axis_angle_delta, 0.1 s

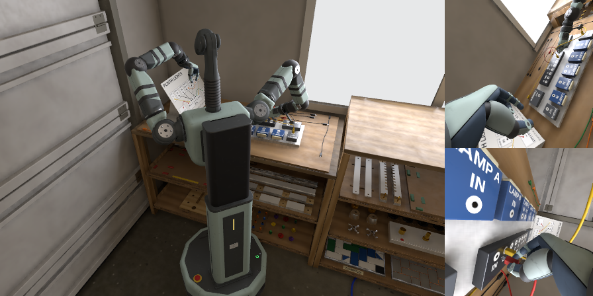R 386 -482 96, 68 -25 -69, 31 95 -4, 2, tips 12 30 104, 13 50 105, 5 38 53, -8 36 47. L 484 -39 378, -1 0 -100, -54 84 1, 13, tips 13 -21 104, 13 -57 105, 5 -37 62, -9 -34 55. Base. Camera -982 333 996, 77 -27 -58, -35 -93 -3

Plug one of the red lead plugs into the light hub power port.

right position: 0.0 -0.1 0.0; rotation: 0.97 0.24 0.08 0.1; gripper: 0.0; thumb: 0.1 0.7 -0.2; index: 0.1 -0.8 -0.3; middle: 0.0 0.0 0.0; ring: 0.0 -0.1 0.1
left position: 0.0 0.0 0.0; gripper: 1.3; thumb: 0.0 0.1 0.0; index: 0.0 0.0 0.0; middle: 0.0 0.0 0.0; ring: 0.0 0.0 0.0
base: 0.0 0.0 0.0
